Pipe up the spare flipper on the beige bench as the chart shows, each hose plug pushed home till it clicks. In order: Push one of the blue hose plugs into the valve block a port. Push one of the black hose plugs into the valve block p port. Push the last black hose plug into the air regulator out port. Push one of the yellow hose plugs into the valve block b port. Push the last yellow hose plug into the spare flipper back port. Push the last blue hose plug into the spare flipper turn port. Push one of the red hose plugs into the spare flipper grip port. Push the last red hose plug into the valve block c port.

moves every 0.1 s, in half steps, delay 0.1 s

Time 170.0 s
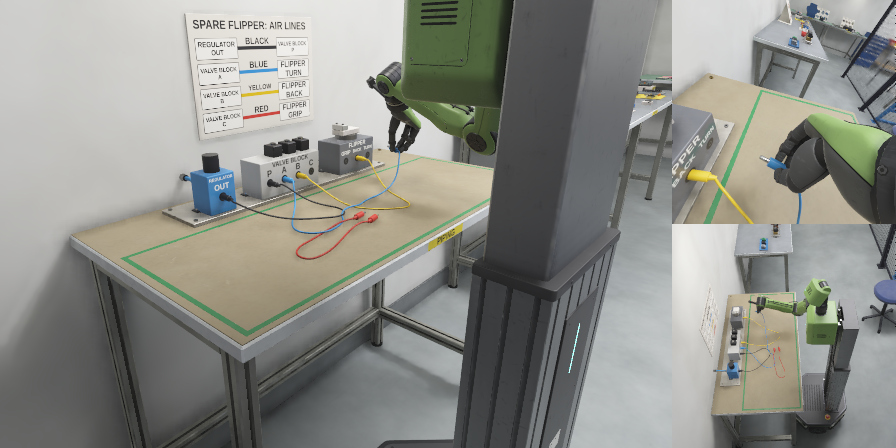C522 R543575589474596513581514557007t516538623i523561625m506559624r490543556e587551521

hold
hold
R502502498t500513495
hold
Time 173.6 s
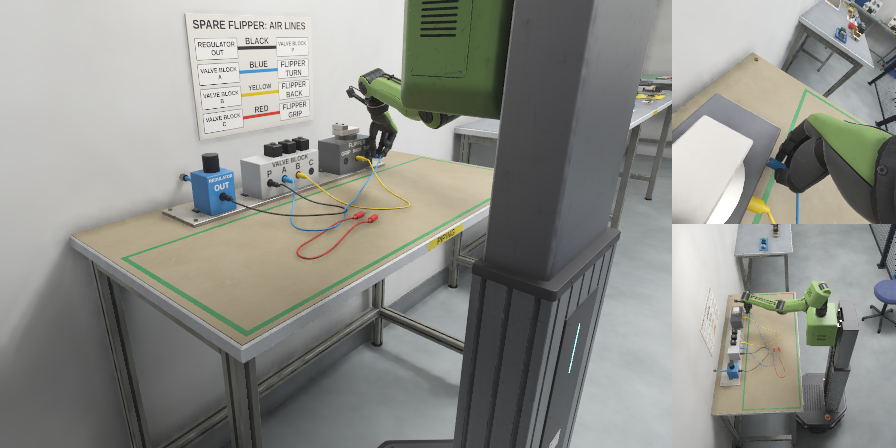C522 R530584611477596484568528568007t515538623i523561625m506559624r490543556e562538536

R494498504t503522491i499487496m500489495
R490498506498500502500t503523490i499487495
R486498509498500502500i498486495m499488494
R482496509498500502500
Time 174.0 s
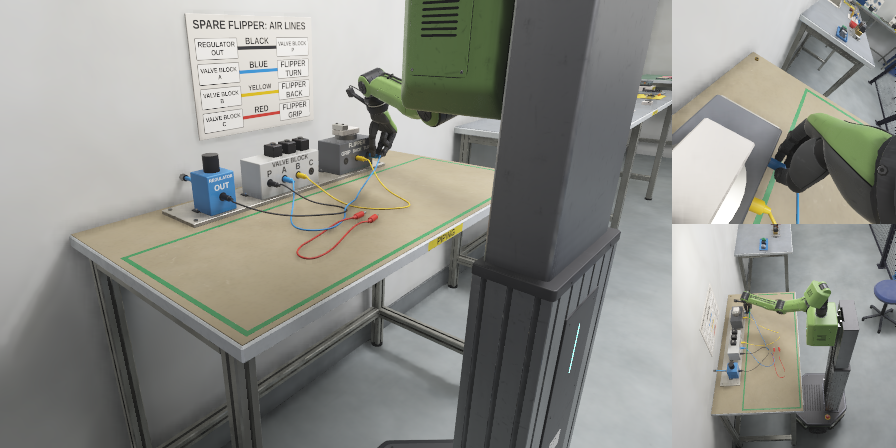C522 R530584611476596483568529567006t515539623i524560625m506559624r490543556e561537537

R484498509498500502500
R482496509498500504500
R480496509
R478496511
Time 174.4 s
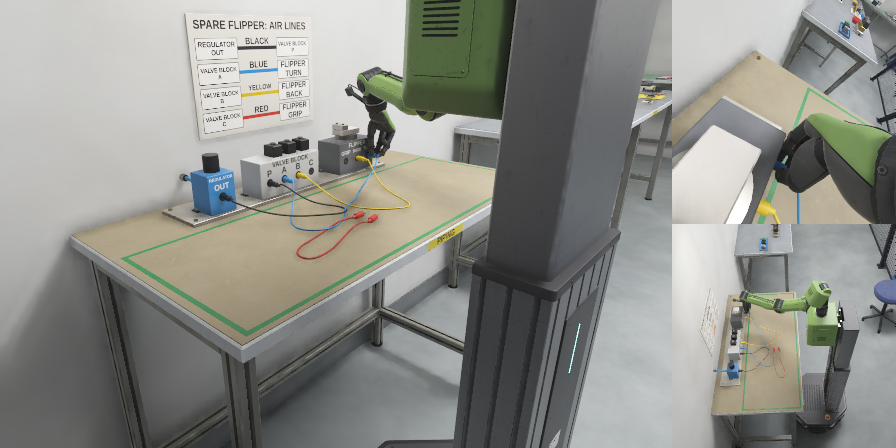C522 R529584612475595481568531566006t514539623i523560625m505558624r490543556e558534539

R476496509500498504500
R474496507
R476496509
R481498513
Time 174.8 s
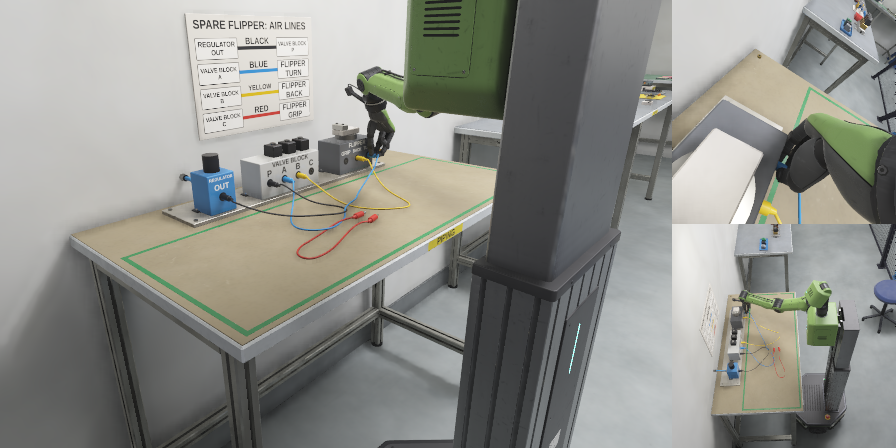C522 R528584612474595480568533565006t513540623i523561625m504559624r490543556e557532539

R486500509504498502500
R496504498504498500500
R504504494506498498500
R510504490
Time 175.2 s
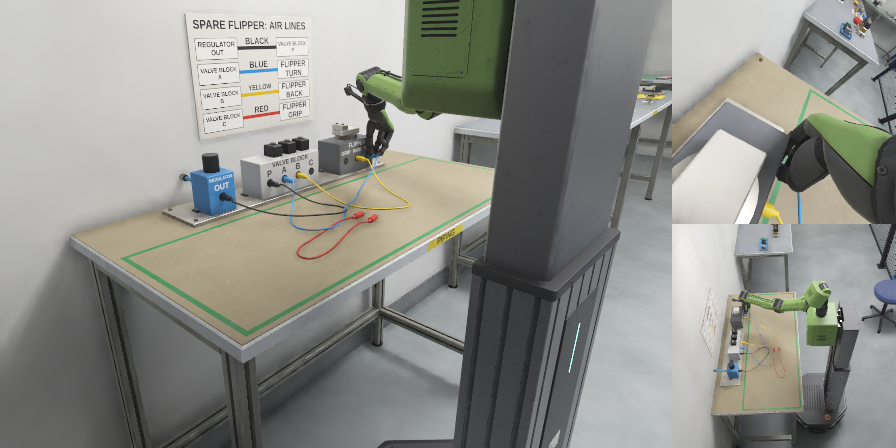C522 R528583613475595482568531567004t514541622i523560625m504560625r490543556e558533539

R508504490502500498500
R506506494t501517492m501490495
R504510494t501509497i499493498m501495499
R504510496498500498500t500503499i499495498m501501501r500500501
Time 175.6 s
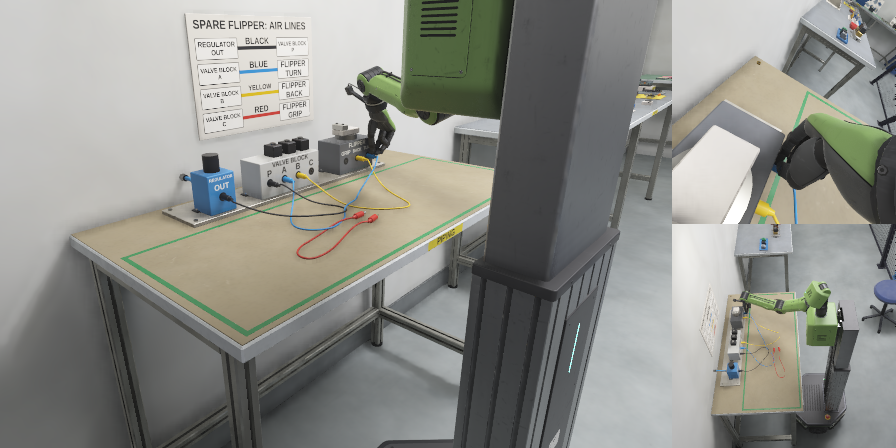C522 R529583612475596485568528568000t517547620i523557624m506551621r490543556e560536538

Rt499498501i500498499m500504502r500499502
Rt499495502i501500500m500504502r500499504
R502510496r500499504
Rt499496501i500500501m500502501r500499503
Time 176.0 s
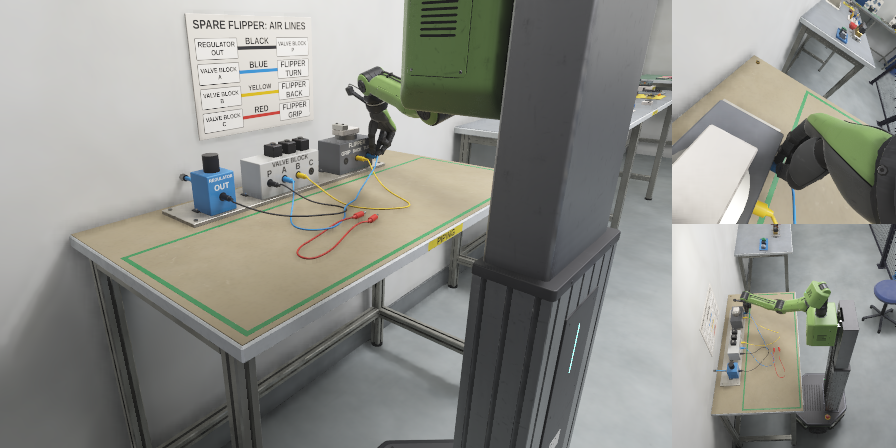C522 R529583612476596485568528568000t517545621i523556624m506554623r490542558e560536538

R498504498t499494501i500503500m500504501r500499503
R498502498t498488502i500506501m500507501r500499505
R498502498498500500500t499487503i500508501m500508502r500499505
R500502500500500500500t499490502i500507501m500506501
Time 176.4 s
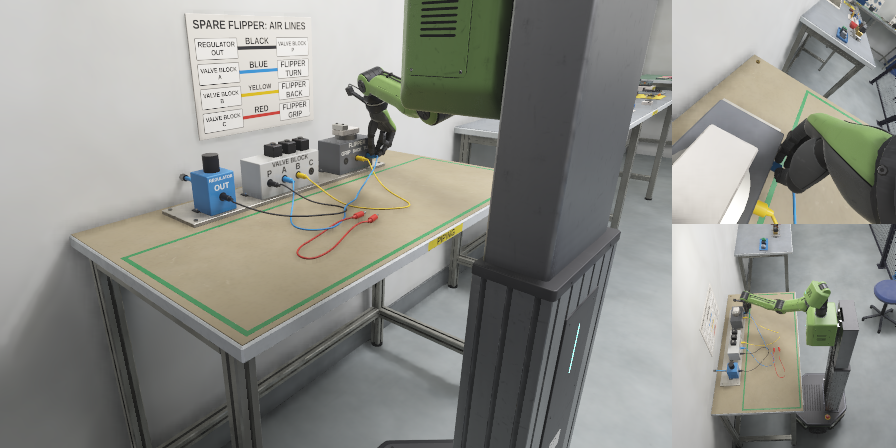C522 R529583612476596484568529568009t515536623i524560625m506560624r490541563e560536538

R504506500504500500500
R506510498506502502500t500498500i500501500
hold
R500502500502500500500
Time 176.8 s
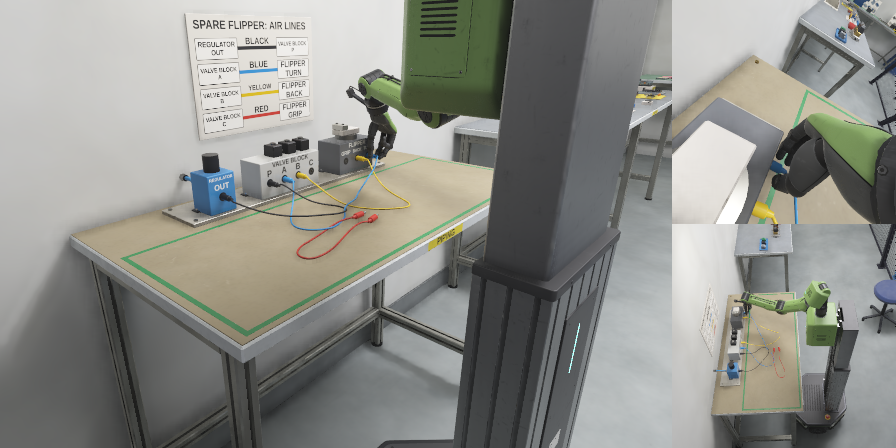C522 R530585612475596486568527568021t515529625i524565625m506565625r490540566e561538537

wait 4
R500500500
hold
hold
Rt500505500i500495500m500495500
hold
Rt500505500i500495500m500495500
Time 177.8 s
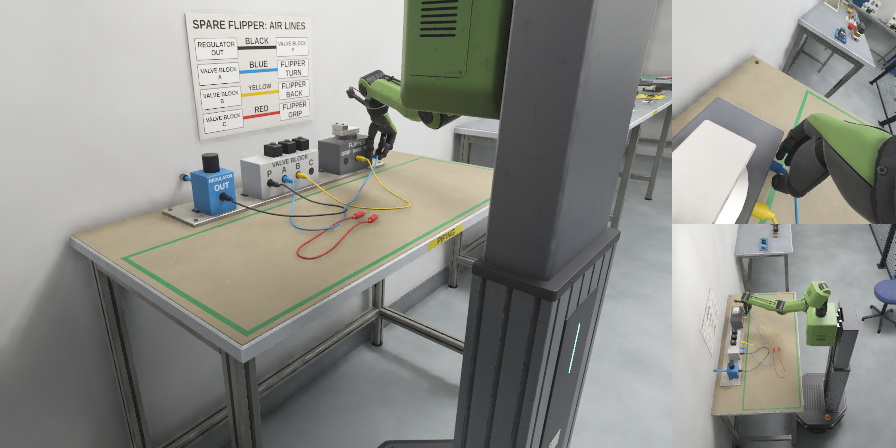C522 R530585612475596487568527568020t515530624i524564626m506564625r490540566e562538536

Rt500500499i500494500m500495500
Rt500499500i500495500m500495500
Rm500495500
Ri500500499m500495500
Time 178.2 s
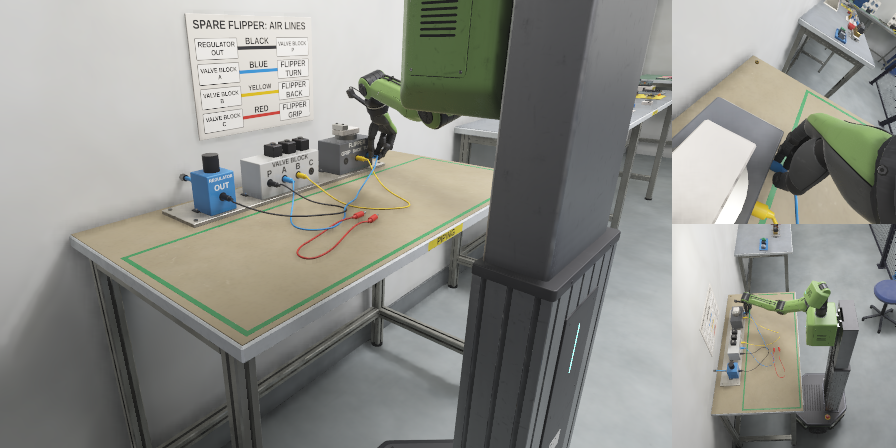C522 R530585612475596487568527568011t515532624i524558626m506557625r490540566e562538536

Rm500495500
Rt501507498i499495498m500498498
Rt501514496i498491498m500495496r500500497
Rt502519494i498489497m499493495
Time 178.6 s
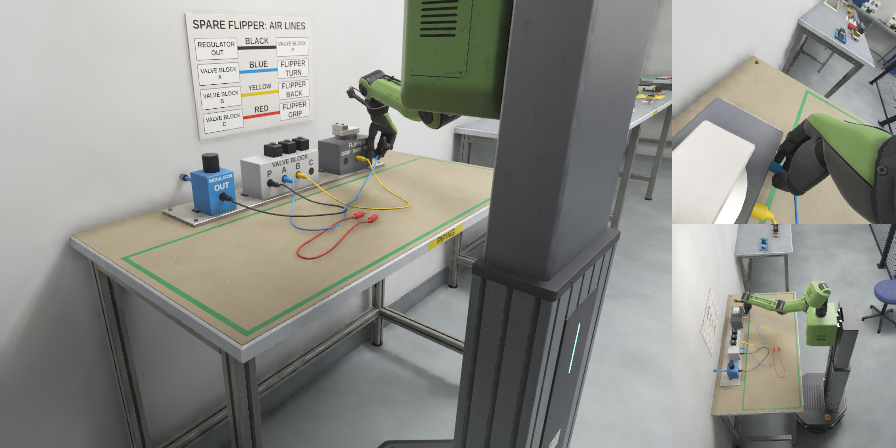C522 R530585612475596487568527568011t515531625i524558625m506554626r490540566e562538536

Rr500500497
Rr500500497
hold
Rr500500497
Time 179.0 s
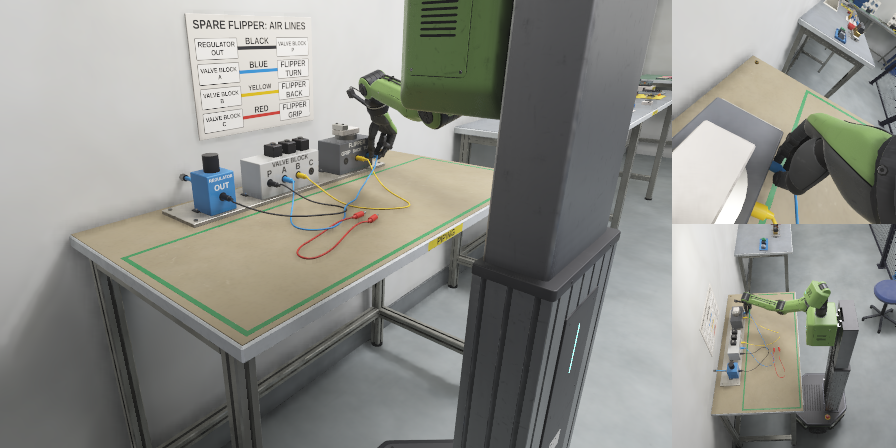C522 R530585612475596487568527568007t515533624i524556626m506554625r490540563e562538536

hold
Rr500501497
hold
Rt502518494i498489496m500492496r500501498
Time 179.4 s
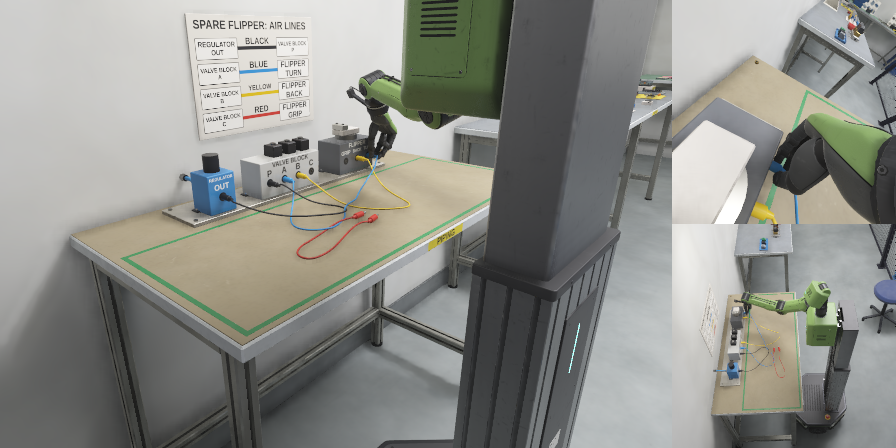C522 R530585612475596487568527568007t515533624i524556626m506554625r490540559e562538536

R498500500t503527489i497485494m500488494r500501499
R496500498t503528489r500501499
R492498500498500500500t503528488i496485494m499488493r500501499
R488498503498500502500t503528488i496484494m498487493r500501499
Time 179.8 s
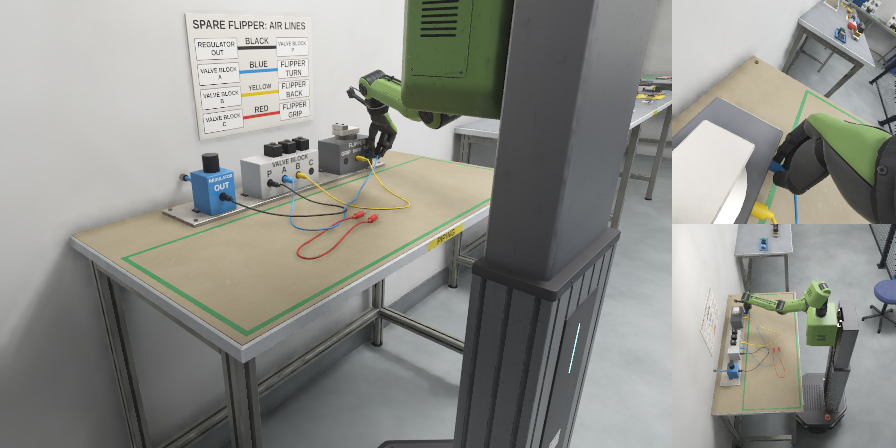C522 R530585612475596487568527568006t515534624i525556626m508554625r490542557e562538536

R484498507t504528488
R482498509500500502500t504528488
R480498509498500504500t504529488i496483493m496486493
R474496509
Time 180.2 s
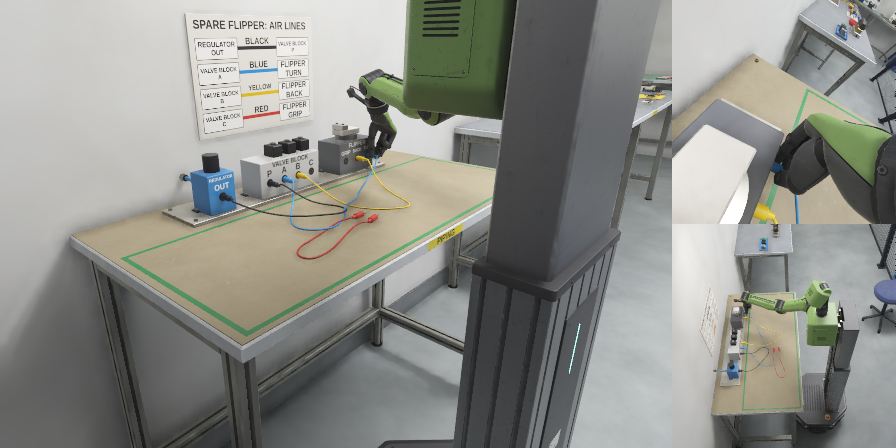C522 R530585613474595485569529567006t513534624i525556626m509554625r490543556e560536537

R474496507
R476496503500498502500
R480498505
R482500509
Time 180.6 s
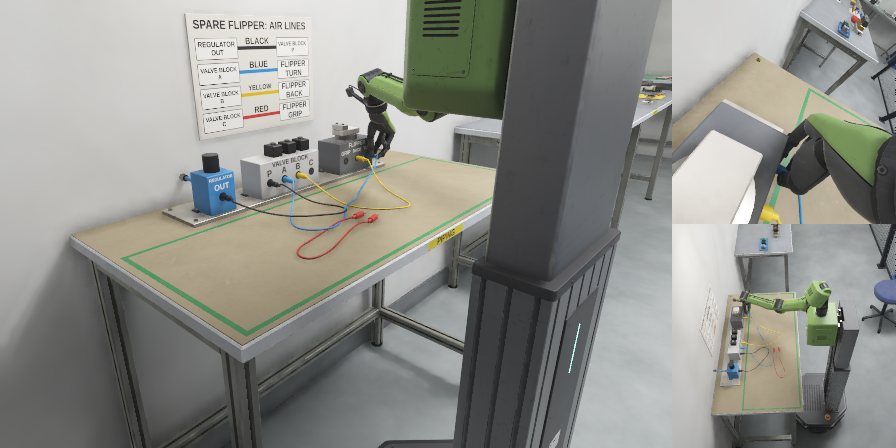C522 R528584613473595484569531566006t509535624i525556626m501554625r490543556e558534538

R484498509
R484498509
R482496507
R482494505
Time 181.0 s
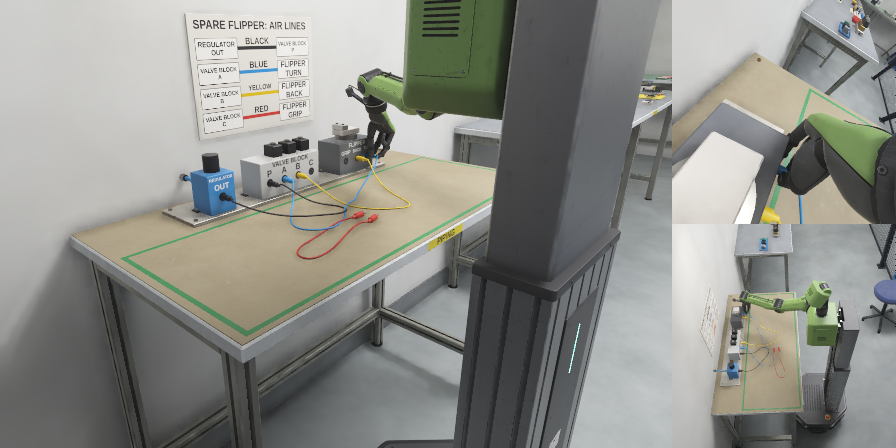C522 R528585614474595483568531566006t508535624i525556626m500554626r490543556e558533539

R480494503
R478494501
R476496499
R476500499
